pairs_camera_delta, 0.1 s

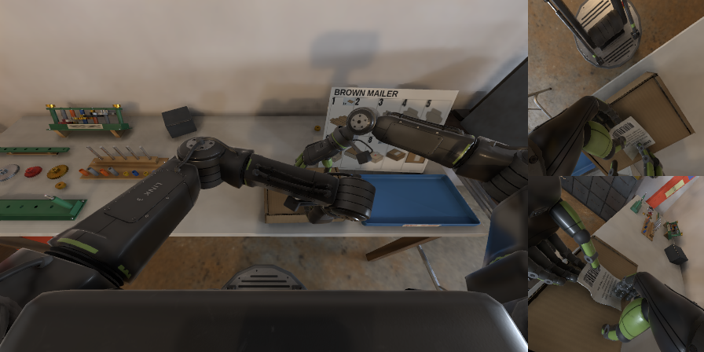R 166 -3 605, 11 61 78, -99 4 11, 60, tips 15 10 125, 21 86 126, 4 84 125, -13 84 121, -27 87 109. L 133 60 537, -6 -40 92, -4 -92 -40, 24, tips 16 -29 124, 22 -68 126, 2 -68 125, -12 -60 122, -28 -66 109. Base. Head 0 55. Camera 1298, 0 -57 -82

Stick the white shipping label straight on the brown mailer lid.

R: position x=+3 y=+5 z=+6 rotation rx=-0.5 ry=+1.3 rz=-0.5 grip=+4 thumb thumb_x=+0 thumb_y=+0 thumb_z=+0 index index_x=+0 index_y=+0 index_z=+0 middle middle_x=-2 middle_y=+9 middle_z=+3 ring ring_x=+0 ring_y=+0 ring_z=+0 | L: position x=+0 y=+13 z=-9 rotation rx=-2.5 ry=+0.2 rz=+0.4 grip=+2 thumb thumb_x=-1 thumb_y=+0 thumb_z=+1 index index_x=-1 index_y=-2 index_z=-2 middle middle_x=+2 middle_y=-2 middle_z=-1 ring ring_x=+0 ring_y=-5 ring_z=+0 little little_x=+0 little_y=+0 little_z=+0 | base forward=+0 left=+0 turn_left=+0.0 | head pan=-0.1 tilt=+0.0
